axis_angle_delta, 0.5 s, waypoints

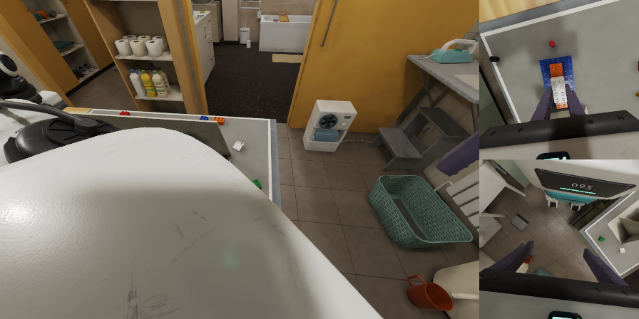R 304 -33 392, 0 1 -100, 1 100 1, 128. L -95 726 78, 0 0 -100, 72 69 0, 30. Base. Head 54 49. Camera 116 62 490, 38 54 -75, 81 -58 0

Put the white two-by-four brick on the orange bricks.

right position: 0.0 0.2 0.0; rotation: -0.99 -0.10 -0.11 0.1
left position: 0.0 0.0 -1.0; rotation: -0.88 0.37 -0.29 0.3; gripper: 2.0
base: 0.0 0.0 0.0
head: -0.1 0.0
